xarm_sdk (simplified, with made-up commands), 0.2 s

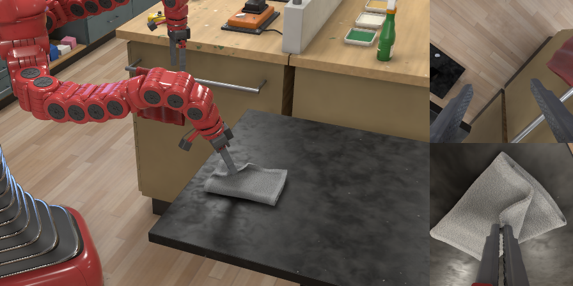R 565 -619 804, 40 -1 -92, 4 100 0, 5. L 592 -106 891, 0 0 -100, 0 100 0, 80. Camera -1 -1878 1702, 33 80 -51, 93 -38 0
right.set_servo_cartesian([564.8, -619.0, 804.0, 179.8, 23.7, 177.8])
right.set_gripper_position(49)
left.set_servo_cartesian([592.2, -105.6, 890.9, 179.8, -0.2, -180.0])
left.set_gripper_position(850)

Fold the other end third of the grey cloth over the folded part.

right.set_servo_cartesian([565.9, -615.2, 807.4, 179.8, 23.7, 177.7])
right.set_gripper_position(62)
left.set_servo_cartesian([592.3, -105.6, 891.0, 179.8, -0.3, -179.9])
